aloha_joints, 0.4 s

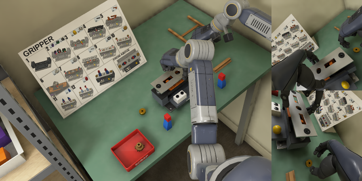R joints 36 49 -47 60 59 -69 -44, 615 -226 53, 0 0 -100, 71 70 0, 36, tips 15 22 124, 24 72 125, 6 73 125, -9 41 66, -22 39 60. L joints -28 42 -11 73 -16 -83 36, 573 -64 120, 4 -1 -100, -100 -1 -4, 56, tips 15 -10 125, 24 -81 126, 6 -81 126, -10 -43 56, -22 -41 51. Torso joints 597. Base. Camera 37 369 940, 55 -26 -79, -60 -79 -16
[-0.496, 0.736, -0.186, 1.274, -0.281, -1.443, 0.635, 0.58, 0.015, -0.010, 0.125, 0.024, -0.081, 0.126, 0.006, -0.081, 0.126, -0.010, -0.043, 0.056, -0.022, -0.041, 0.051, 0.624, 0.857, -0.829, 1.050, 1.026, -1.200, -0.762, 0.37, 0.015, 0.022, 0.124, 0.024, 0.072, 0.125, 0.006, 0.073, 0.125, -0.009, 0.041, 0.066, -0.022, 0.039, 0.060, 0.597, 0.000, 0.000, 0.000]

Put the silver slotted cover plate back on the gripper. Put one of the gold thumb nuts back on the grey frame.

[-0.501, 0.735, -0.194, 1.248, -0.294, -1.434, 0.642, 0.43, 0.017, -0.023, 0.124, 0.023, -0.075, 0.125, 0.006, -0.075, 0.124, -0.010, -0.043, 0.056, -0.021, -0.041, 0.052, 0.624, 0.857, -0.829, 1.054, 1.025, -1.202, -0.759, 0.37, 0.015, 0.022, 0.124, 0.023, 0.072, 0.125, 0.006, 0.073, 0.125, -0.010, 0.041, 0.066, -0.021, 0.039, 0.060, 0.597, 0.000, 0.000, 0.000]
